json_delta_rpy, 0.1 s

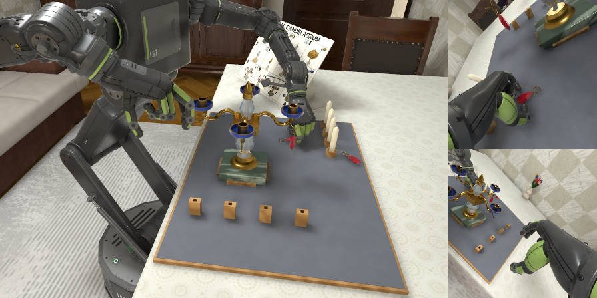R 372 -362 305, 14 11 -98, 77 61 18, 70, tips 15 4 124, 24 89 125, 6 89 125, -10 40 66, -21 39 60. L 462 183 16, 1 -1 -100, -61 80 -1, 20, tips 16 -22 106, 17 -72 107, 6 -43 74, -10 -40 66, -22 -39 60. Base. Camera 739 -794 616, -41 74 -54, 87 49 1

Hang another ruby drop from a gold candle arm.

{"left": {"position": {"x": 0.0, "y": 0.2, "z": -1.5}}}
